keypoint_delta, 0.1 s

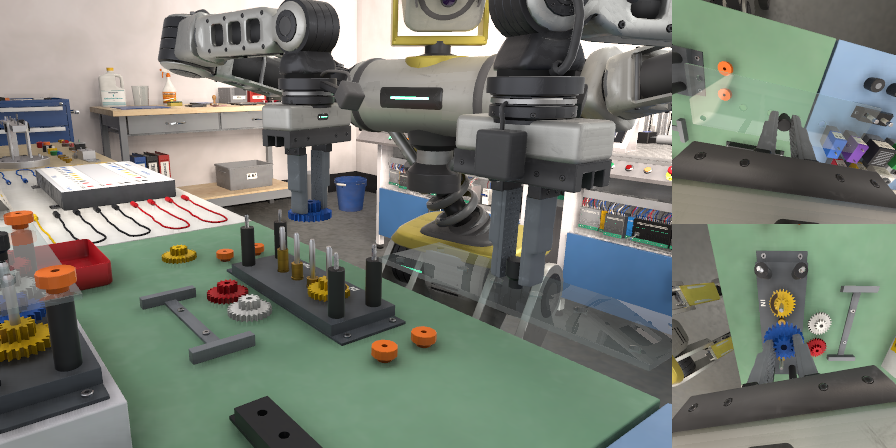R -34 150 672, 0 100 0, -65 0 -76, 26. L 150 150 424, 0 100 0, 58 0 -81, 17. Base. Camera 285, 0 26 97, 100 0 0

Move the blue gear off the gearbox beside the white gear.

R489503470484501481515501522 L500499500490501513509501486 B500500500
